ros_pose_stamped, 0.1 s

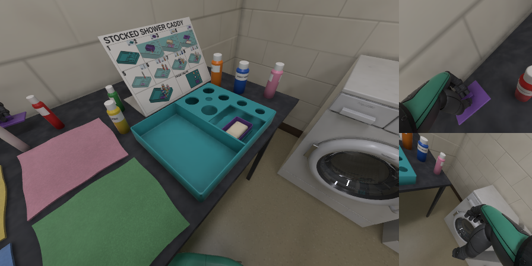R 406 -461 193, 0 0 -100, 99 -17 0, 82, tips 15 -2 124, 21 95 125, 3 95 125, -13 95 121, -27 96 106. L 495 727 77, 3 -13 -99, -82 -57 5, 6, tips 17 -37 124, 20 -59 126, 5 -57 125, -13 -53 121, -28 -55 109. Base. Head 6 34. Camera 183 9 391, 68 8 -73, 10 -100 -2
right_pose: {position: {x: 0.4064, y: -0.4607, z: 0.1930}, orientation: {x: 0.766, y: 0.643, z: 0.001, w: 0.001}}
right_gripper: {position: 0.0815}
right_thumb: {thumb_x: 0.0154, thumb_y: -0.0019, thumb_z: 0.1242}
right_index: {index_x: 0.0210, index_y: 0.0947, index_z: 0.1253}
right_middle: {middle_x: 0.0035, middle_y: 0.0946, middle_z: 0.1253}
right_ring: {ring_x: -0.0126, ring_y: 0.0953, ring_z: 0.1213}
right_little: {little_x: -0.0273, little_y: 0.0962, little_z: 0.1062}
left_pose: {position: {x: 0.4946, y: 0.7267, z: 0.0769}, orientation: {x: 0.885, y: -0.460, z: 0.043, w: 0.050}}
left_gripper: {position: 0.0058}
left_thumb: {thumb_x: 0.0167, thumb_y: -0.0373, thumb_z: 0.1238}
left_index: {index_x: 0.0201, index_y: -0.0591, index_z: 0.1255}
left_middle: {middle_x: 0.0047, middle_y: -0.0571, middle_z: 0.1248}
left_ring: {ring_x: -0.0128, ring_y: -0.0529, ring_z: 0.1207}
left_little: {little_x: -0.0275, little_y: -0.0549, little_z: 0.1092}
base: {forward: 0.0000, left: 0.0000, turn_left: 0.000}
head: {pan: 0.098, tilt: 0.601}

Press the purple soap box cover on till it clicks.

right_pose: {position: {x: 0.4066, y: -0.4609, z: 0.1926}, orientation: {x: 0.766, y: 0.643, z: 0.001, w: 0.001}}
right_gripper: {position: 0.0816}
right_thumb: {thumb_x: 0.0153, thumb_y: -0.0016, thumb_z: 0.1242}
right_index: {index_x: 0.0210, index_y: 0.0955, index_z: 0.1252}
right_middle: {middle_x: 0.0035, middle_y: 0.0939, middle_z: 0.1253}
right_ring: {ring_x: -0.0126, ring_y: 0.0955, ring_z: 0.1212}
right_little: {little_x: -0.0272, little_y: 0.0964, little_z: 0.1061}
left_pose: {position: {x: 0.4916, y: 0.7284, z: 0.1266}, orientation: {x: 0.885, y: -0.461, z: 0.042, w: 0.051}}
left_gripper: {position: 0.0000}
left_thumb: {thumb_x: 0.0177, thumb_y: -0.0644, thumb_z: 0.1108}
left_index: {index_x: 0.0198, index_y: -0.0410, index_z: 0.1176}
left_middle: {middle_x: 0.0049, middle_y: -0.0494, middle_z: 0.1215}
left_ring: {ring_x: -0.0124, ring_y: -0.0501, ring_z: 0.1194}
left_little: {little_x: -0.0275, little_y: -0.0548, little_z: 0.1092}
base: {forward: -0.0002, left: 0.0001, turn_left: 0.000}
